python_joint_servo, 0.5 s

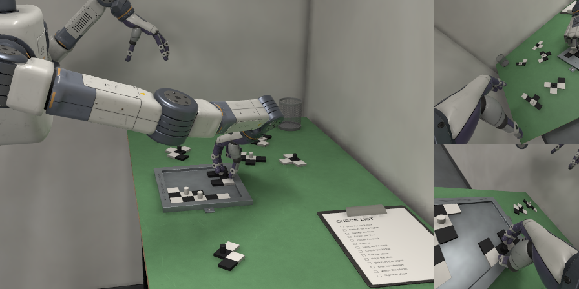R joints 70 -3 -80 35 112 -80 -89, 566 82 831, -9 3 -100, -50 86 7, 31, tips 15 24 124, 24 69 126, 6 70 126, -10 40 66, -22 39 60. L joints -9 64 46 124 73 -98 13, 394 465 1073, 0 0 -100, -100 0 0, 96, tips 15 12 123, 21 -106 124, 4 -106 125, -13 -107 122, -28 -104 102. Torso joints 688. Base. Camera 265 -1307 1432, 18 92 -35, 98 -20 0
right.servo_j([1.229, -0.059, -1.397, 0.604, 1.952, -1.399, -1.550])
right.gripper.move(0.031)
right.move_thumb(0.015, 0.024, 0.124)
right.move_index(0.024, 0.069, 0.126)
right.move_middle(0.006, 0.070, 0.126)
right.move_ring(-0.010, 0.040, 0.066)
right.move_little(-0.022, 0.039, 0.060)
left.servo_j([-0.157, 1.109, 0.809, 2.162, 1.282, -1.705, 0.235])
left.gripper.move(0.096)
left.move_thumb(0.015, 0.012, 0.123)
left.move_index(0.021, -0.106, 0.124)
left.move_middle(0.004, -0.106, 0.125)
left.move_ring(-0.013, -0.107, 0.122)
left.move_little(-0.028, -0.104, 0.102)
torso.move(0.688)
base.move(0.000, 0.000, 0.000)

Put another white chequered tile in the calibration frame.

right.servo_j([1.249, 0.055, -1.381, 0.810, 1.938, -1.378, -1.416])
right.move_thumb(0.015, 0.023, 0.124)
right.move_index(0.023, 0.070, 0.126)
right.move_little(-0.021, 0.039, 0.060)
left.servo_j([-0.156, 1.110, 0.808, 2.164, 1.282, -1.706, 0.238])
